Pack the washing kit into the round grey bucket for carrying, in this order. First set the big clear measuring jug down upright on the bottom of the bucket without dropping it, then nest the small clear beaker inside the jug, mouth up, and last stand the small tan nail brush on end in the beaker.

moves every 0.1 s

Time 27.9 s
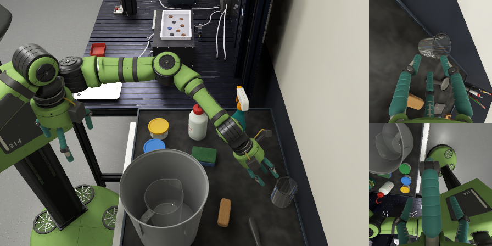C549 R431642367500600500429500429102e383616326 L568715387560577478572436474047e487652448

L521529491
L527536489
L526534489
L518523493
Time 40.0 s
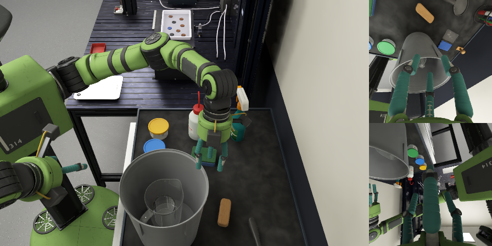C549 R431648347512577562405526486072e363635302 L518667368495596474582489444055e482629439

R501506477520515502497 L526525512496475505505
R502506477520515502500 L523528510496474505500
R502505476520515502497 L520531508496474505505
R503505476520515501500 L516535507496474505500
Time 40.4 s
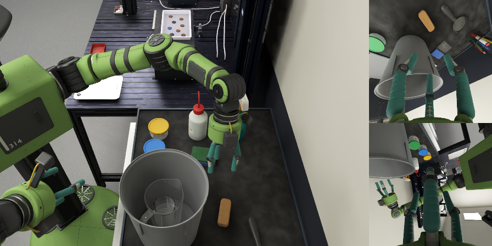C549 R432649341520564574403525504067e356643298 L525674371497595469594492466063e484633443

R503506475520515501500 L514538506496475506503
R503506475521515502500 L511542505495475506500e504516516
R502506474521515502500 L508545503495475506500
R502506474521514502500 L505551500495475506500
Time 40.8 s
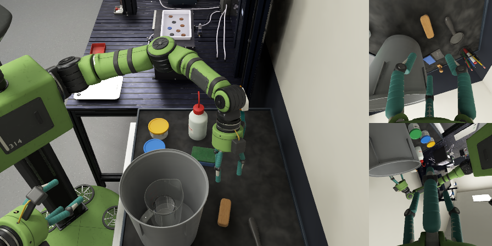C549 R433651332534545583406520528066e349651295 L529688373501593464600498497068e485638448

R502506475521514501500 L503557497495475507500
R502507475521514501500 L502563492495478506500
R502508475521514501500 L501566488496481506500e503523495
R501507474521514501500 L500561485497486504500
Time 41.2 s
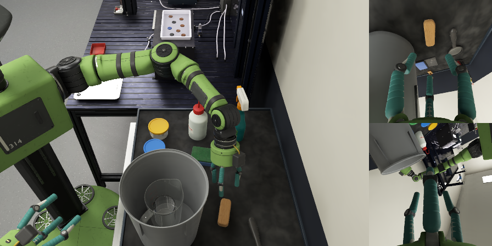C549 R433653324546527585411510545066e343658294 L530707371504591460597506522068e486646449

R500506475520513501500 L500551483498491503500
R500504481515509501500 L500534487499495501500
hold
R500501496503502500500
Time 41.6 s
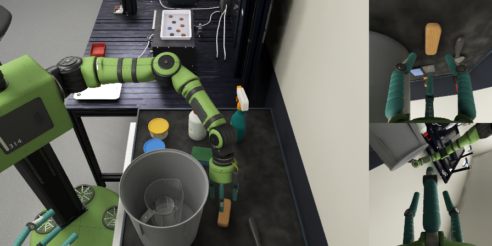C549 R433654318555512583417501555066e338663294 L530720367505591459595509529068e487651445

hold
hold
R500500500 L499500500
hold
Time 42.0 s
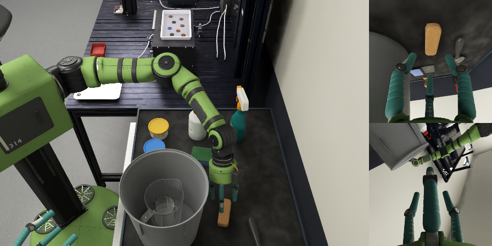C549 R433655318556511582417500556066e337664294 L530720367505591459595508529068e487651445

hold
L501515493
L502530486500501499500
L501540482
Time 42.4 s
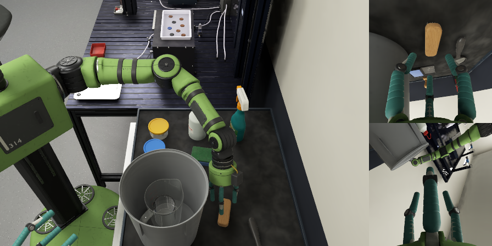C549 R433654318556512582417500556066e337664294 L530723365505591459595508529068e487653442

L502539482
L502533485
L502527488
L501518493
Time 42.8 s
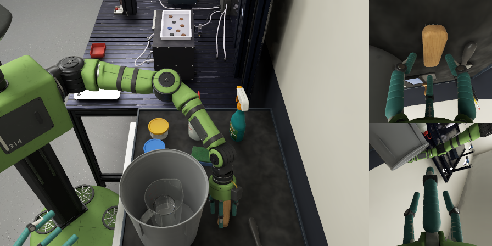C549 R433655317556512582417500556066e337664294 L531735360505591459596508529068e486660435

L501510496
L501504498499500500500
L500501499499500500460
L500500500500500500460
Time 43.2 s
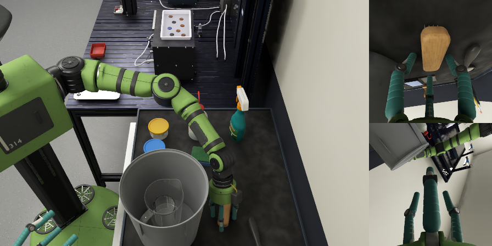C549 R433655317556512582417500556066e337664294 L531737359505591458596508528068e486662433

L500499500500500500460
L500500500500500500460
L500500500500500500490
L500500500500500500490
L500498500500500500490
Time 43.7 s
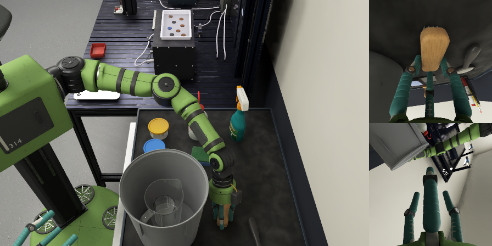C549 R433655318556511582417500556066e337664294 L531737359505591458596508529043e486662433

L500489499e501491500
L501478498e501486502
L501468498e502480503
Re498498500 L500466499e501480505
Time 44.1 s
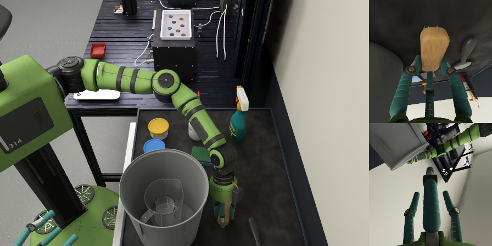C549 R433655318556511582417500556066e337664294 L531731358505591458596508529043e486659434

L500474501
hold
hold
hold
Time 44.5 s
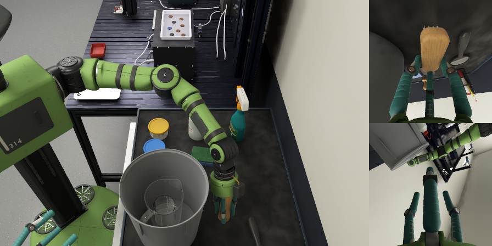C549 R433655318556511582417500556066e337663294 L531726359505591458596508529043e486655435

hold
hold
L505477503501508498500
L510455507501516496500
L513435509502522495500
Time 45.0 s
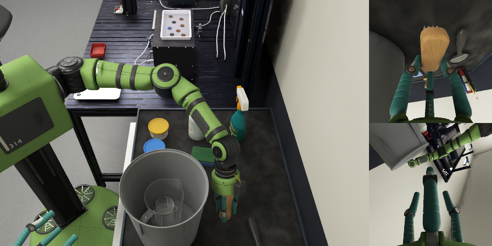C549 R433655317556511582417500556066e337663294 L533721359504591458597506523043e486653435

L511430511502525495500
L507428510502525495500e497473488
L503429509502526496500e493472485
L498430509501526496500
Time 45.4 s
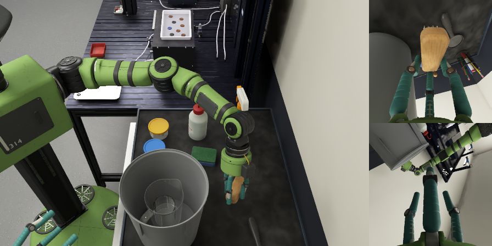C549 R433655318556511582417500556066e337663294 L536699363498592460600500496043e486646433

L493432508501526496500
L487435507501526496500
L480438505501526497500
L473442502501527498500
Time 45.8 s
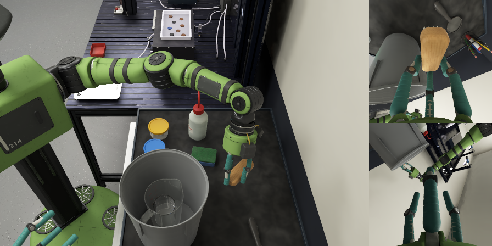C549 R433655318556512582417500556066e337663294 L533678365491592462595496469043e483638429

L467446500501527498500
L460452499501527498500
L454456498501526499500e492475507
L447462497500526499500
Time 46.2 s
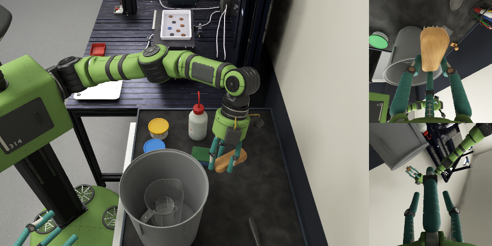C549 R433655317556511582417500556066e337663294 L521662365483593467582494443043e481630428

L441467496500526500500
L435474495500527501500
R501500501500500500503 L430479493500527502500
R505501507 L427486492501526502500e497491509
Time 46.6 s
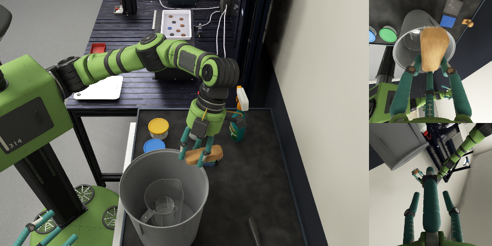C549 R433655318556511582417500556069e337663294 L502653363474593473562494422043e480625432

R509501513500500500493 L425491491501526502500e496491505
R512502519 L425495491500525502500
R514502522500500500494 L424498491500525503500
R514502523 L424502491500525504500
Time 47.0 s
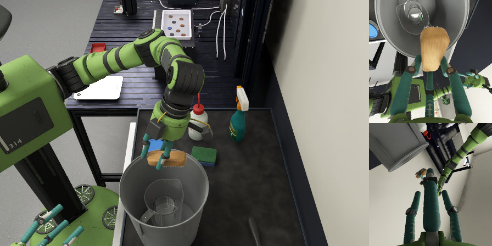C549 R437655322556512582417500556059e339664294 L479651361467593482539495408043e479622434

R515503521 L423505490500525504500e497499487
R514503519 L422508490499526505500e496499483
R513503517 L422510490499526505500e495500480
R512503516 L427511491499524506500e495501477
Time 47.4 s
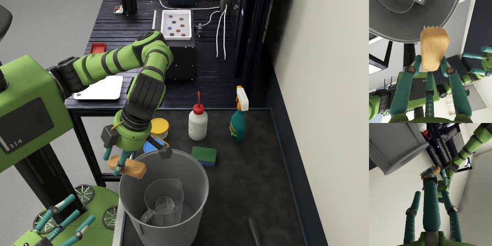C549 R441656329556512582417500556059e342664295 L455652358460591492512496401043e477622429

R510502514500501500503 L436510491499521505500
R507502510 L456507494499514504500
L476504496499508503500
R502500502500500500496
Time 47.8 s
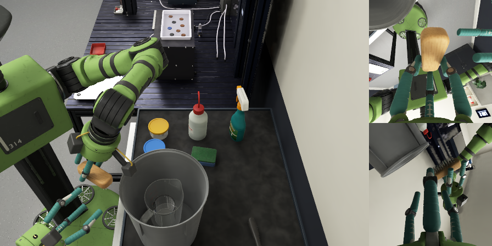C549 R444657332556511582418500557062e344665295 L439655356455589499493495400043e476622423

R501500501
hold
hold
hold
hold
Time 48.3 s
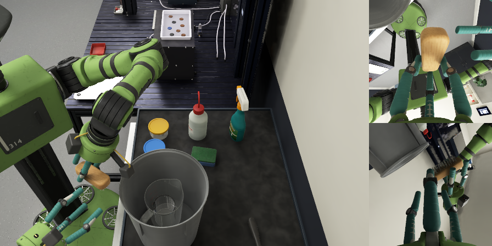C549 R444657332556511582417500556058e344665295 L438655356454589499492495400043e476623423

R510501514499500499500
R519503528499500498500 L500500500
R524504536
R522504533499500499460
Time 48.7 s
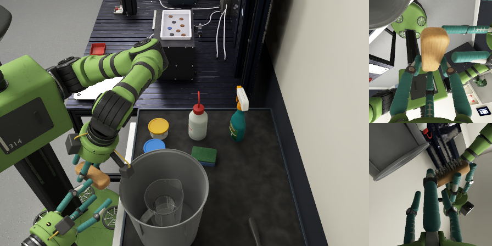C549 R449657340556511582417502556058e348665295 L438655356454589499492495400043e476623423

R515503523499500499460e512497502
R508502513500501499460e507498501
hold
R501501503500500500500
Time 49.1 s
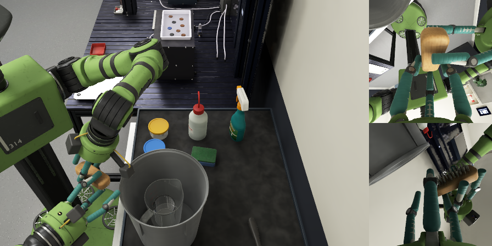C549 R452658344557511582418503557058e351665296 L438655356454589499493495400043e476623423

hold
R501500501500500500460
R500500500500500500460
R500500500 L499500500499500500514
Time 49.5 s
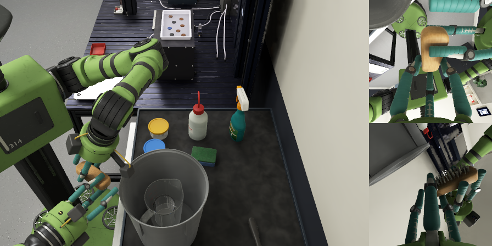C549 R452658345556512582417503556039e351665296 L439655356454589500493496400043e476623422

L499500500499500500512
hold
hold
R500500500502500502500 L500498500500500499507
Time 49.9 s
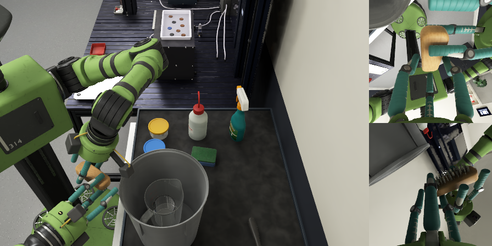C549 R452658345556512582418503556039e351665296 L438655356454589499493495400055e476623423

R500500500510502514500 L500490501499500495500
R499500500519504529500 L501479501498499491500
R499500500527506540500 L503472501497499487500
R499500501530507545500 L506469500497499485500
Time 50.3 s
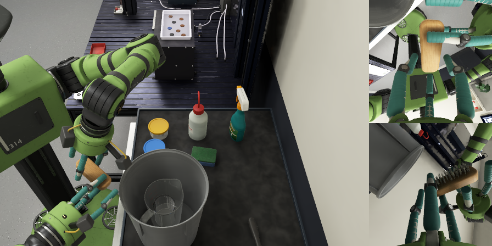C549 R452658345556511582422475557039e351663296 L439650356461592497493494400061e474619423

R499500501532507547500 L511470497497499484500e482474498
R500500500532507548500 L516472493497499484500e481475496
R500500499533507548500 L520476489497499484500
R500500499532506548500e499479499 L523478486497499484500e487487494
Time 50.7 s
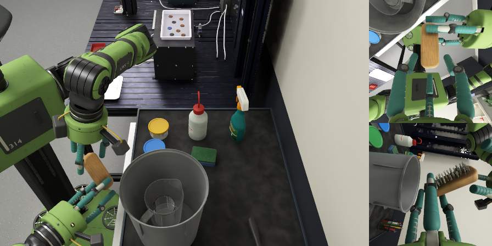C549 R452658345557511582458419541039e350658295 L444641354479598493492491401062e469612422

R500500500532506547500 L526484484497499484500e484486490
R500499500531506545500 L527489483497499485500
R500500501523505533500 L521494487497499489500
R500499500513503520500 L512497492498499493500
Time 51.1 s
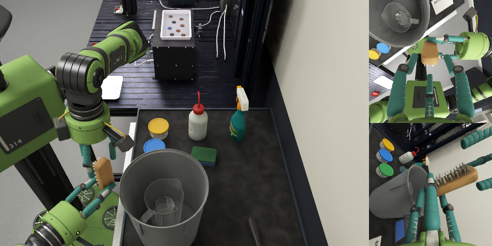C549 R452658345557511582500401513039e350653295 L451637349494599490492489401062e464608419

R500500500
hold
hold
hold
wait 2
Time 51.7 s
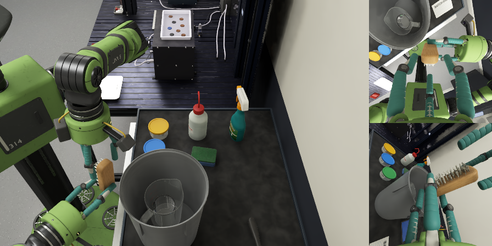C549 R452658345557512582505401511039e350652295 L452637349496599489493489401062e464608418

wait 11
L502501499
L503502499500500500460
L503502499500500500460
L502501499500500500460
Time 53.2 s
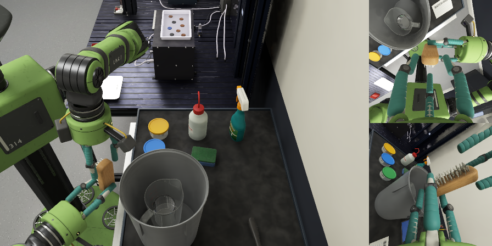C549 R452658345557512582505401511039e350652295 L452637348496599489492489401049e464608418

L501500500500500500460
L500500500500500500490
L500500500500500500490
L500500500500500500490
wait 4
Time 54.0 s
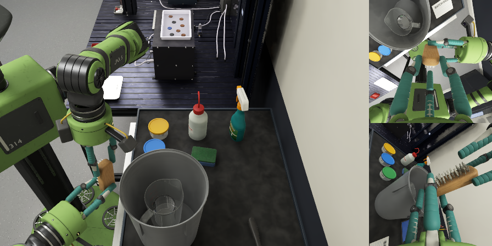C549 R452658345557512582505401511039e350652295 L453637348496599489493489401042e464608418

R499500500500500499523
hold
R500500500
R500500500500500500500
R500500499
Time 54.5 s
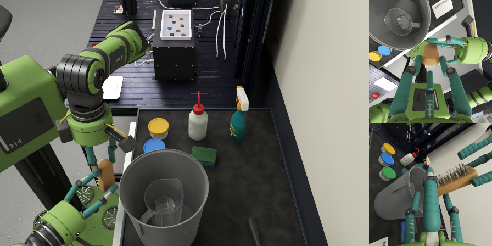C549 R452658345557511582504401511062e350652295 L453637348496599489493489401042e464608418

R495499492
R488498482 L500500501
R479495468 L505502507
R472493457e473495497 L513504516501499500500
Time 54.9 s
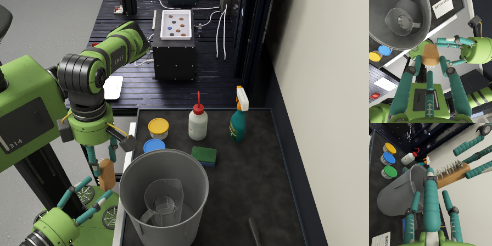C549 R448658339557512582504401511062e347652295 L453638349496599489493489401042e464608419

R468492452 L524513522503496500500
R468493453 L534522525505491499500
R473494460 L544530526506488498500e518513521
R479496468 L550534526507488498500e519516522
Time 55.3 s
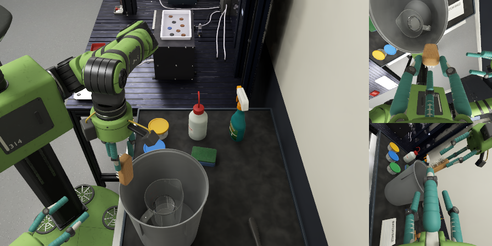C549 R438655325557512581504401511062e338651294 L464644357498600493501493400042e469611425

R487497480 L550539525506490498500e519517522
R493498490 L547544522505492499500e519521520
L538552518504494499500e518523518
L529558514503495499500
